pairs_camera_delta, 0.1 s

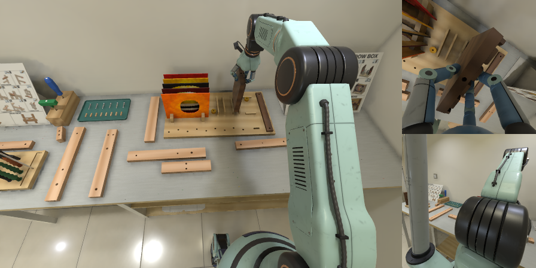R 194 -257 801, -1 37 93, 100 -3 2, 14, tips 0 -26 146, 1 7 144, -9 7 142. Base. Camera 742, 0 -55 -84

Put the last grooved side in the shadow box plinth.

position x=+1 y=-3 z=-4 rotation rx=+0.0 ry=+0.0 rz=+0.1 grip=+5 thumb thumb_x=+0 thumb_y=+31 thumb_z=-17 index index_x=-28 index_y=-22 index_z=-30 middle middle_x=+23 middle_y=-16 middle_z=-19 | base forward=+0 left=+0 turn_left=+0.0
